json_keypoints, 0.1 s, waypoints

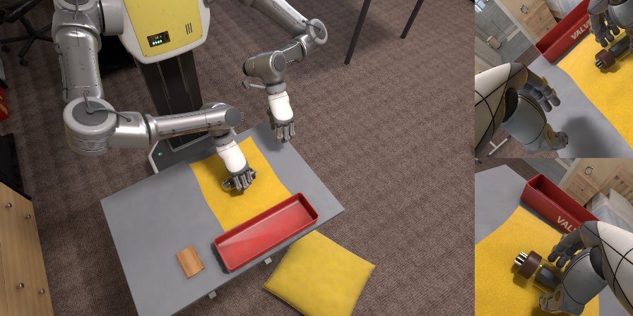R 560 6 35, 1 0 -100, 100 -1 1, 50, tips 13 17 134, 25 84 136, 7 84 135, -11 85 131. L 493 187 76, 0 0 -100, -99 14 0, 42, tips 14 -22 134, 25 -80 135, 6 -80 135, -11 -80 131. Base. Camera 990 -198 891, -49 23 -84, 48 88 -4
{"right": {"points": [558.7, 5.9, 155.5, 524.5, 6.6, 35.2, 594.9, 6.2, 35.8], "thumb": [13.1, 17.4, 133.8], "index": [25.3, 84.0, 135.7], "middle": [6.6, 83.8, 135.4], "ring": [-11.3, 84.6, 131.4]}, "left": {"points": [492.4, 187.4, 196.4, 462.3, 191.5, 76.3, 523.4, 183.0, 76.6], "thumb": [13.8, -21.9, 134.4], "index": [24.7, -79.9, 135.5], "middle": [6.3, -79.6, 135.2], "ring": [-11.2, -80.4, 131.3]}, "base": [0.0, 0.0, 0.000]}

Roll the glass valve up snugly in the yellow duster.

{"right": {"points": [545.4, 1.8, 175.5, 512.7, 2.5, 55.3, 579.6, 2.2, 55.7], "thumb": [13.2, 19.3, 133.8], "index": [25.3, 82.0, 135.7], "middle": [6.6, 82.9, 135.4], "ring": [-11.3, 81.6, 131.4]}, "left": {"points": [490.3, 181.4, 196.4, 459.6, 186.2, 76.6, 520.3, 177.7, 76.3], "thumb": [13.4, -22.0, 134.4], "index": [24.7, -79.8, 135.5], "middle": [6.3, -79.0, 135.4], "ring": [-11.2, -80.2, 131.3]}, "base": [-0.6, 0.5, 0.000]}
